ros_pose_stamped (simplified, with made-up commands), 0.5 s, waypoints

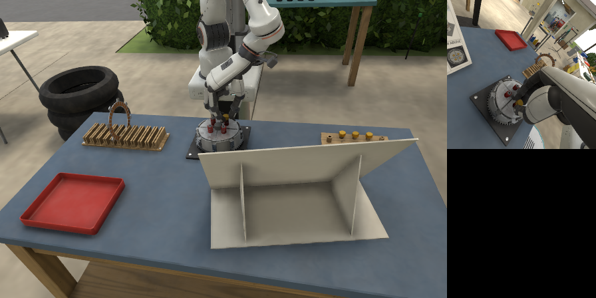R 506 132 102, -1 -1 -100, 35 -94 0, 9, tips 22 51 175, 34 81 177, 8 81 177, -14 61 80, -31 59 72. Base. Camera 1304 316 636, -75 -19 -64, -19 98 -7
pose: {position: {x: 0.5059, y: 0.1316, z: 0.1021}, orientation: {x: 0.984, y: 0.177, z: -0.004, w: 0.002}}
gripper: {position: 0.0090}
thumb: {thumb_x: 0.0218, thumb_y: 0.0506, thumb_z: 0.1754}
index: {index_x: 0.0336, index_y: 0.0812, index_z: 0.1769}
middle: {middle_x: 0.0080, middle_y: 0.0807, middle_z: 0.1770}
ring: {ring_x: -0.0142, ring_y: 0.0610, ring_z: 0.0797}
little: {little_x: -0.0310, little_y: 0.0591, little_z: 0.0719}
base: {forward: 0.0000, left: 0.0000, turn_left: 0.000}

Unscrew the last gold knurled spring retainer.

pose: {position: {x: 0.5033, y: 0.1291, z: 0.1027}, orientation: {x: 0.802, y: 0.597, z: -0.003, w: 0.000}}
gripper: {position: 0.0000}
thumb: {thumb_x: 0.0201, thumb_y: 0.0741, thumb_z: 0.1664}
index: {index_x: 0.0317, index_y: 0.0729, index_z: 0.1740}
middle: {middle_x: 0.0086, middle_y: 0.0718, middle_z: 0.1735}
ring: {ring_x: -0.0144, ring_y: 0.0613, ring_z: 0.0795}
little: {little_x: -0.0302, little_y: 0.0586, little_z: 0.0724}
base: {forward: 0.0001, left: 0.0006, turn_left: 0.000}
